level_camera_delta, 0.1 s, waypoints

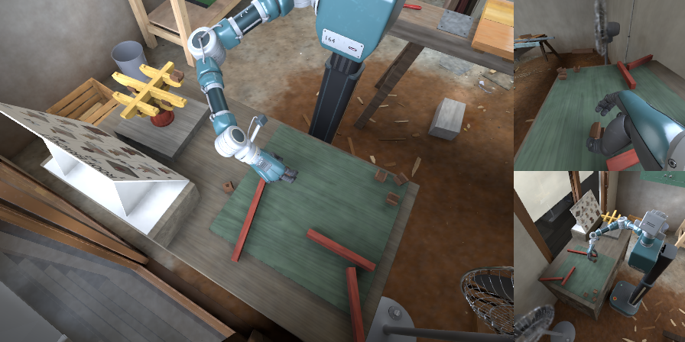R 94 791 436, 51 77 38, 60 0 -80, 52, tips 15 13 124, 24 80 125, 7 80 126, -10 40 66, -21 39 60. Base. Camera 1707, 0 88 47, 100 0 0

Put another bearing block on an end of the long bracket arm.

R502516500494491506499t499500500i500499501m500500500r500500500l500500499 B500500500
